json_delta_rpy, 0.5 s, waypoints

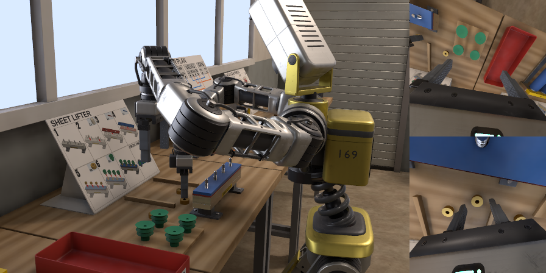R 391 -37 41, 0 0 -100, -30 95 0, 52. L 371 250 247, 0 0 -100, 0 100 0, 110. Base. Camera -4 1193 526, 25 -94 -24, -96 -27 2

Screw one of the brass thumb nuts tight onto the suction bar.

{"right": {"position": {"x": -0.1, "y": -2.3, "z": -26.6}, "rotation": {"roll": 0.1, "pitch": -0.2, "yaw": -0.3}}, "left": {"position": {"x": -0.2, "y": 0.0, "z": 0.3}}}
